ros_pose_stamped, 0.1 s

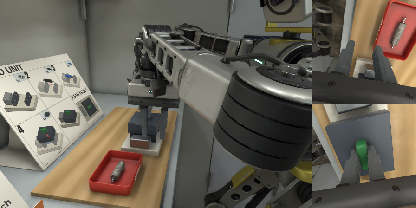R 440 26 109, 0 0 -100, 100 0 0, 13. L 380 219 143, 0 0 -100, 100 0 0, 31. Base. Camera 308 673 376, 14 -93 -33, -99 -16 3
right_pose: {position: {x: 0.4400, y: 0.0259, z: 0.1089}, orientation: {x: -0.707, y: -0.707, z: -0.001, w: 0.000}}
right_gripper: {position: 0.0131}
left_pose: {position: {x: 0.3803, y: 0.2187, z: 0.1432}, orientation: {x: 0.707, y: 0.707, z: 0.000, w: 0.001}}
left_gripper: {position: 0.0307}
base: {forward: 0.0000, left: 0.0000, turn_left: 0.000}

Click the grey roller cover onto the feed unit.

right_pose: {position: {x: 0.4398, y: 0.0258, z: 0.1020}, orientation: {x: -0.707, y: -0.707, z: -0.001, w: 0.000}}
right_gripper: {position: 0.0000}
left_pose: {position: {x: 0.3801, y: 0.2188, z: 0.1430}, orientation: {x: 0.707, y: 0.707, z: 0.000, w: 0.001}}
base: {forward: 0.0001, left: 0.0000, turn_left: 0.000}
